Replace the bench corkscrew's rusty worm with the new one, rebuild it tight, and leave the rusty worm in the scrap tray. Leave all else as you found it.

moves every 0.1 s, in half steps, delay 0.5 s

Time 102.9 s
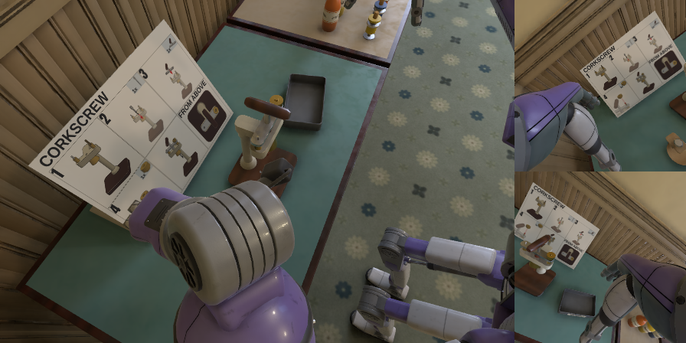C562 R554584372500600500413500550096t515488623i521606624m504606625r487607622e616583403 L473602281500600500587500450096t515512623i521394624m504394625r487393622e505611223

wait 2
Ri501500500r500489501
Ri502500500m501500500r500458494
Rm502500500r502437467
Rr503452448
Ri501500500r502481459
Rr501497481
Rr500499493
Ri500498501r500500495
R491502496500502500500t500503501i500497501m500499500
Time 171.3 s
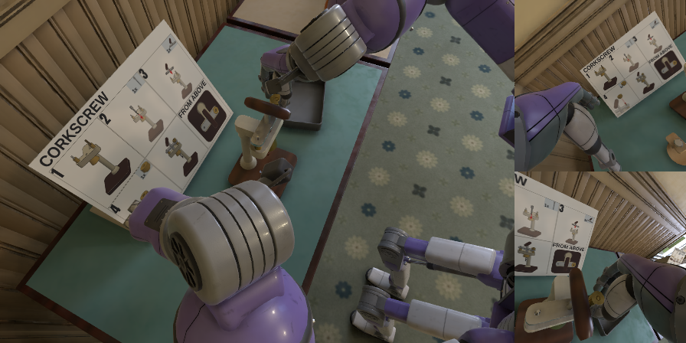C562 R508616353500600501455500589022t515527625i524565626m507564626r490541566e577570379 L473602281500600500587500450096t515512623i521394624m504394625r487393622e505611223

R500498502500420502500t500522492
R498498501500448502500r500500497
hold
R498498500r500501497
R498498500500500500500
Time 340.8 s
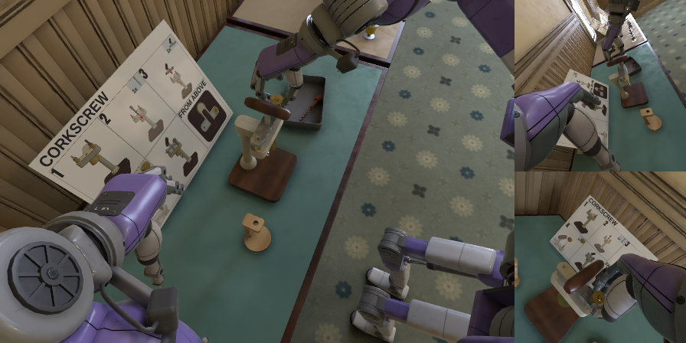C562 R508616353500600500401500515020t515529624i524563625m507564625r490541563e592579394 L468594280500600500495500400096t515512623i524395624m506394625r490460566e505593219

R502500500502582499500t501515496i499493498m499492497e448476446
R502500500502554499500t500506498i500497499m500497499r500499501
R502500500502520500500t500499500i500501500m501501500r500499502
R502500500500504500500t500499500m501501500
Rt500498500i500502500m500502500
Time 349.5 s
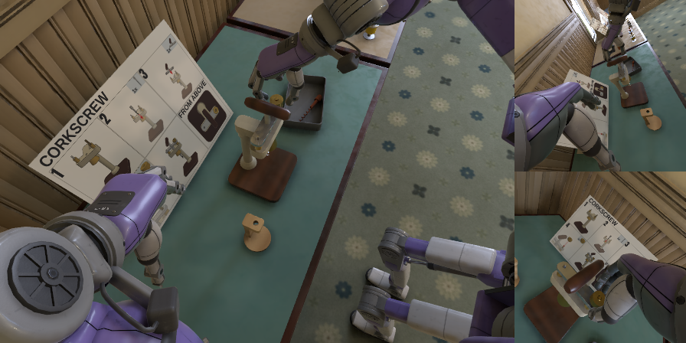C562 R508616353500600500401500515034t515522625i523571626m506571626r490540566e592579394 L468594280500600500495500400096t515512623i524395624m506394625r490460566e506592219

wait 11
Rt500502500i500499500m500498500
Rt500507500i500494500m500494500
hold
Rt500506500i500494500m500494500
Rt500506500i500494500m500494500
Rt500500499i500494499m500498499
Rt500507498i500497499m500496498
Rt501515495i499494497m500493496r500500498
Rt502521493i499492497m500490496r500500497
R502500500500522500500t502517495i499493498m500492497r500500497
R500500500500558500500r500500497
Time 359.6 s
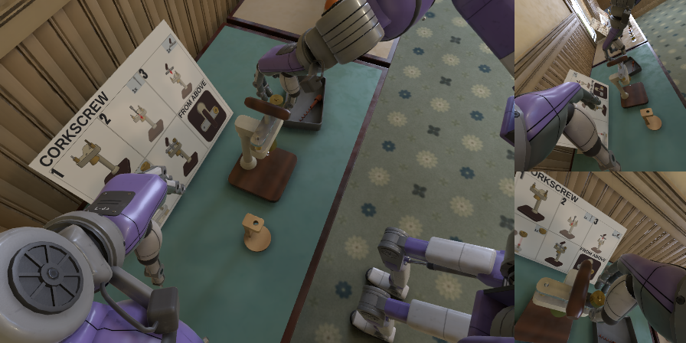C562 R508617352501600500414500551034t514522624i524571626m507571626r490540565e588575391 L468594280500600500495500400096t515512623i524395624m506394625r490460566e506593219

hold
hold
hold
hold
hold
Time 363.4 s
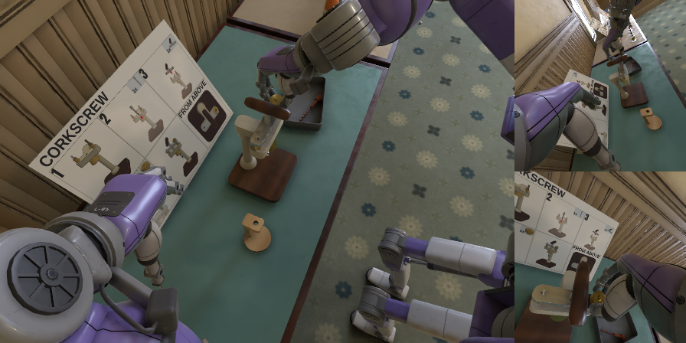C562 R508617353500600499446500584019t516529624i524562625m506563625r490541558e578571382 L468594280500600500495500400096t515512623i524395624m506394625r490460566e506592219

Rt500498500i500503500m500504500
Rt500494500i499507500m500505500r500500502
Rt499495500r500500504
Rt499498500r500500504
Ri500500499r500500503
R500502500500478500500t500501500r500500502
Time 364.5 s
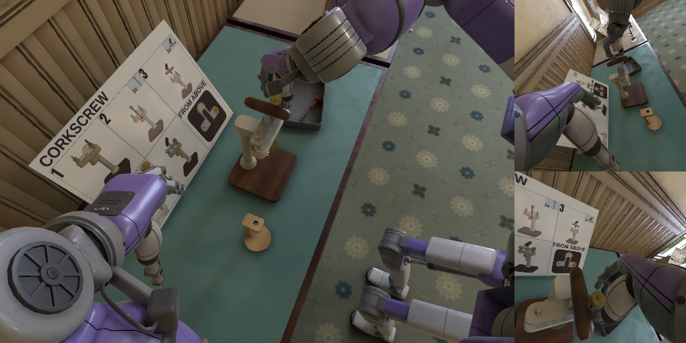C562 R508617353500600500454499589034t515522625i523571625m506571626r490540565e577571381 L468594280500600500495500400096t515512623i524395624m506394625r490460566e506592219

R500498500500434502500
R500500502498470501500
hold
R500500500500500500500
hold
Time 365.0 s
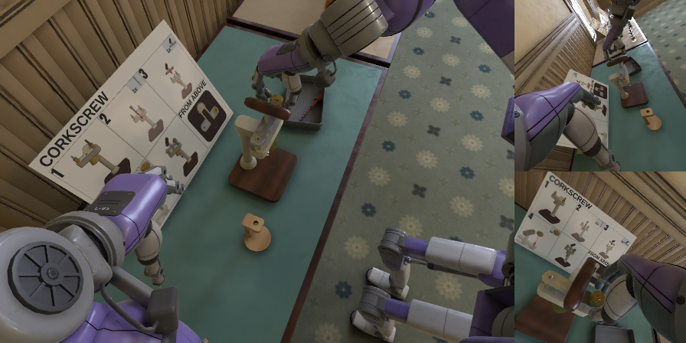C562 R508617353501600501406500535034t515522625i523571625m506571626r490540566e591577393 L468594280500600500495500400096t515512623i524395624m506394625r490460566e506592219

hold
hold
hold
hold
hold
hold
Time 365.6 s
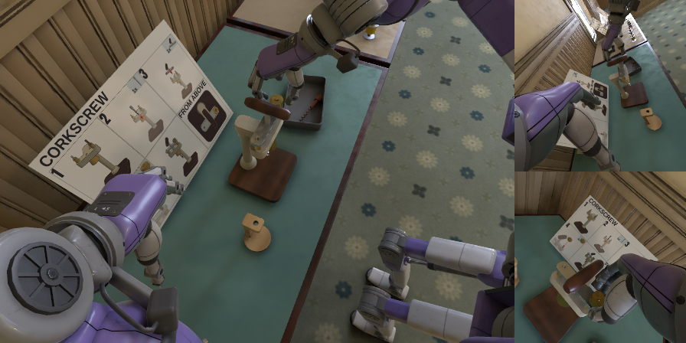C562 R508616353500600500401500514034t515522625i523571625m506571626r490540566e593579394 L468594280500600500495500400096t515512623i524395624m506394625r490460566e506592219

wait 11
Rt500502500m500498500
Rt500506500i500496501m500494500
hold
Rt500505500i500495500m500494499
Rt500500499i500493500m500494500
Ri500493500m500499500
R500500500500502500500t500501499i500498499m500498499
R500502498500526500500t501511498i499496498m500495497r500500499
R500502500500560500500t502518496i499494497m499492496r500500497
R500500500500580500500t502518496i499492498m499491497
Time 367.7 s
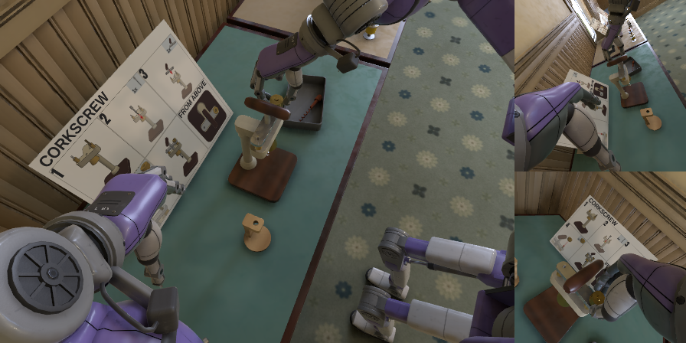C562 R508616353500600500401500514023t515527625i524565626m506565626r490540566e592579394 L468594280500600500495500400096t515512623i524395624m506394625r490460566e506592219

R500500500500586500500t502519495i499491498m500490497r500500497e452466453
R500500500500586500500t503520494i498490497m500490496r500500497
R500500500500586500500t503518494i498491497
R500500500502562499500t501508498i499496499m499496498r500501500
R500500500502526499500t500499500i500501500m500501500r500500502
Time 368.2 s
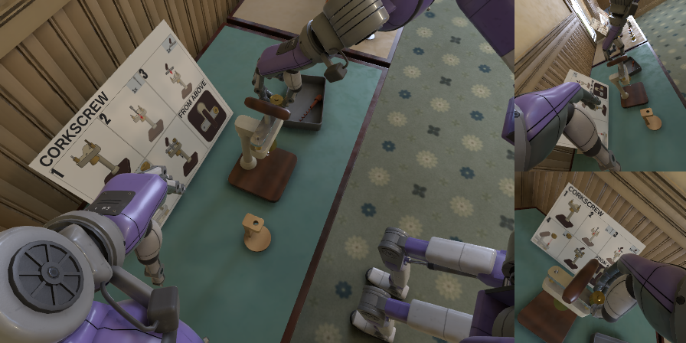C562 R508617353500600500413500550019t515529624i524563625m506563625r490540563e587575390 L468594280500600500495500400096t515512623i524395624m506394625r490460566e506592219

Rt500499500m500501500
Rt500499500i500502500m500502500
Rt500498500i500502500m500502500
Rt500497500i500504500m500504500
Rt501494500i500506500m500506500r500500502
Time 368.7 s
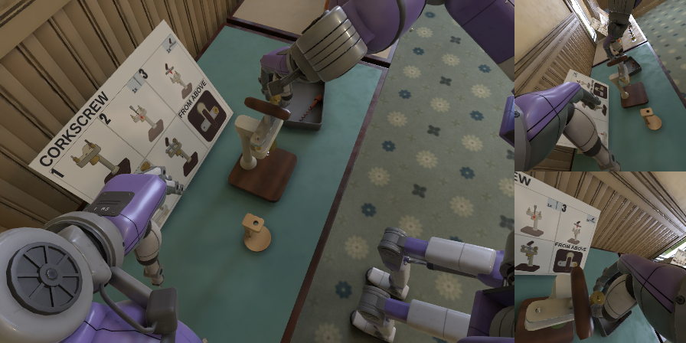C562 R508617353500600500457500590021t514528624i524564626m506564625r490541562e576570379 L468594280500600500495500400096t515512623i524395624m506394625r490460566e505593219

Rt501496500
Rt501498500r500500502
Rr500500502
R500500500500474500500
R500500500500440500500
R502500500500418500500
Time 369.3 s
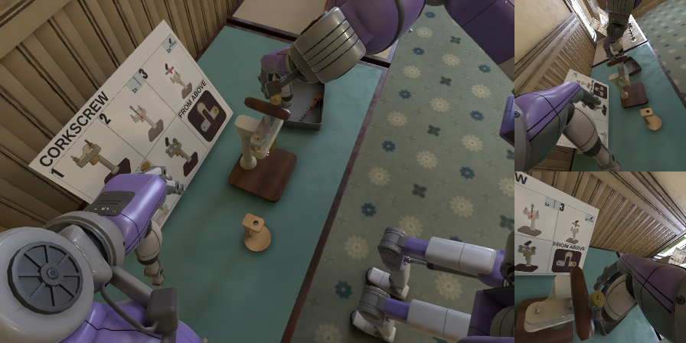C562 R508617353500600500457500590032t514523624i524570626m506570625r490540564e576570379 L468594280500600500495500400096t515512623i524395624m506394625r490460566e506593219

R500502500500414500500
R500502500498414500500
R500500502498414500500
R501498502500440502500e533518525
R500500502500474502500
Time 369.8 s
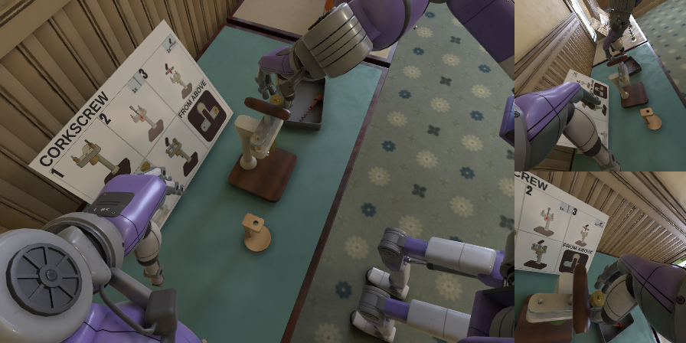C562 R508617353500600501432500574035t515522624i524571626m506572625r490540566e583573386 L468594280500600500495500400096t515512623i524395624m506394625r490460566e506593219

R500500498
hold
hold
hold
hold
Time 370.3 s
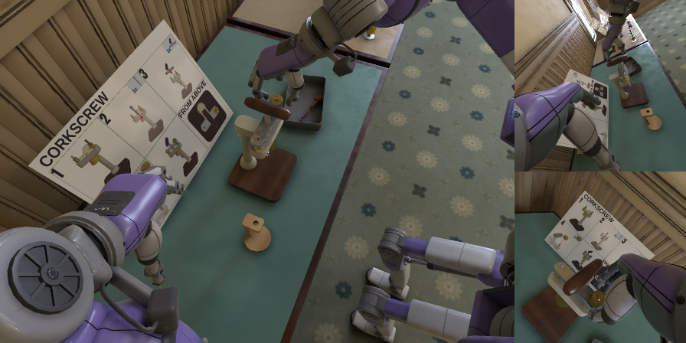C562 R508617353500600501401500515035t515522624i524571626m506572625r490540566e593578394 L468594280500600500495500400096t515512623i524395624m506394625r490460566e505593219

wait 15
Rt500502500i500497500m500498500
Rt500505500i500494500m500495500
Rt500505500i500494500m500495500
Rt500504500i500494500m500495500
Rt500504500i500494500m500495500
Rt500504500i500498500m500495500
R500500500500504500500t499500500i499497499m500499500
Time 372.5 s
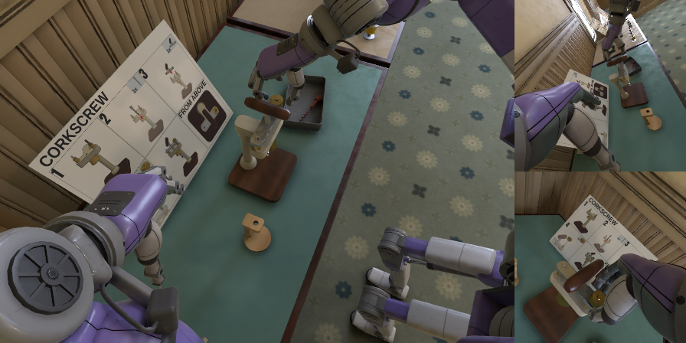C562 R508617353500600500401500514032t515523624i524570626m506570625r490540566e593578394 L468594280500600500495500400096t515512623i524395624m506394625r490460566e505593219

R500500500500532500500t500507498i499494498m500497498r500500499
R502502500500566500500t501515495i498490497m500493496r500500497
R502502500500584500500t502518494i498489496m500491496
R502500500500586500500t503518494i498488496r500500497
R502500500500586500500t503519494m500491496r500500497
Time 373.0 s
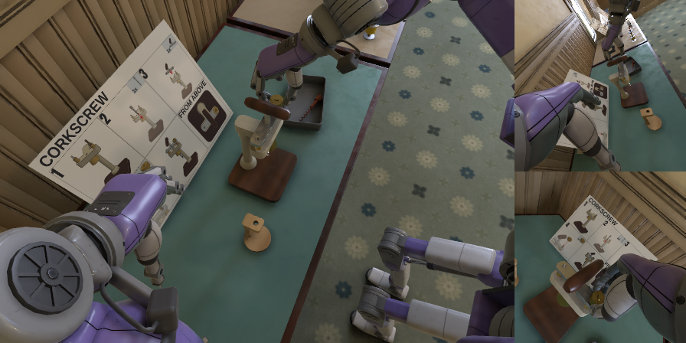C562 R508617353500600500401500515021t515528625i524564626m506564626r490540566e593578394 L468594280500600500495500400096t515512623i524395624m506394625r490460566e505593219

R500498500500582500500t502516495i498490497m500492497
R500498500500554498500t500506498i499496499m500497499r500500501
Rt499500500i500501500m500501500r500500502
R502498500502502500500t500499500i500502500m500501500
Rt500499500i499502500m500502500
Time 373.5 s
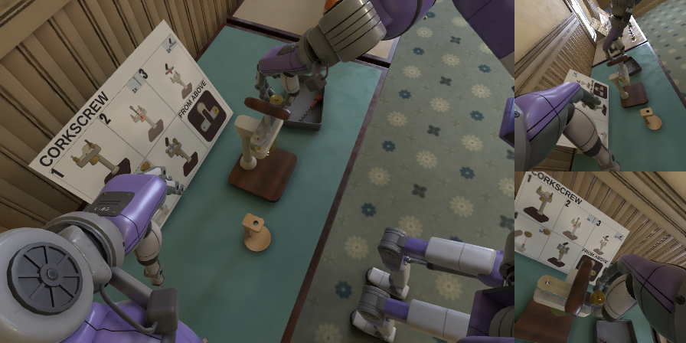C562 R508617353500600500430500572018t515530624i525563625m506563625r490540562e581572384 L468594280500600500495500400096t515512623i524395624m506394625r490460566e505593219

R500500498t500498500i499502500m500503500
Rt500495500i500506500m500506500r500500501
Ri500507499r500500502
Rt501497500i499504499r500500502
Ri499501500r500500502
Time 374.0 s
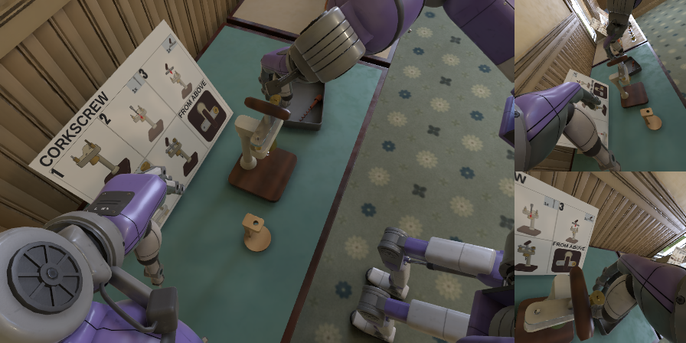C562 R508617353500600501457499590022t514527624i525565626m506565625r490540563e576571379 L468594280500600500495500400096t515512623i524395624m506394625r490460566e505593219

R500500500500496500500m500501500
R500500500498468500500e523498522
R500500500498434500500
R501500502500416500500
R501502502500414500500
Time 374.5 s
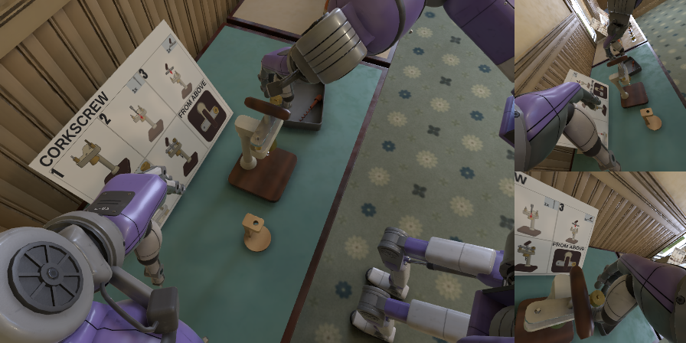C562 R508617353500600501457499590033t515523624i524572625m507571625r490540565e576571379 L468594280500600500495500400096t515512623i524395624m506394625r490460566e505593219

R500500500500412500500
R500498500500418502500
R500498502498446501500
hold
hold
